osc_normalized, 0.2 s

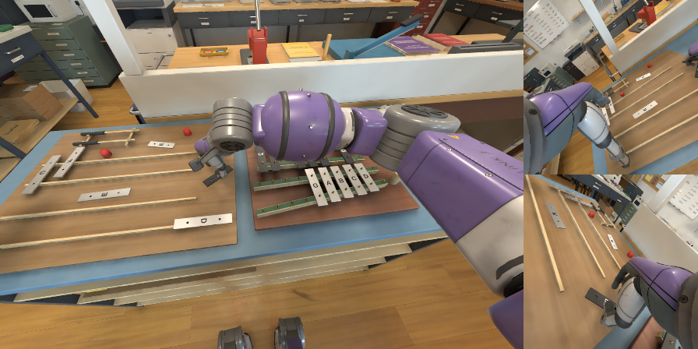R 493 75 38, 0 0 -100, 81 59 0, 16, tips 17 25 107, 17 69 108, 7 43 74, -10 40 66. L 353 444 263, 0 0 -100, -100 0 0, 96, tips 15 12 123, 21 -106 124, 4 -106 125, -13 -107 122. Base. Head -8 52. Camera 171 -11 411, 61 -9 -79, -14 -99 0

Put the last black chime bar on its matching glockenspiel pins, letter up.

[0.002, -0.003, -0.077, 0.001, 0.007, -0.001, 0.66, 0.000, 0.000, 0.000, 0.000, 0.000, 0.000, 0.000, 0.000, 0.000, 0.000, 0.000, 0.000, 0.000, 0.000, 0.000, 0.000, 0.000, 0.000, -1.00, 0.000, 0.000, 0.000, 0.000, 0.000, 0.000, 0.000, 0.000, 0.000, 0.000, 0.000, 0.000, 0.000, 0.000, 0.000, 0.000, 0.000]
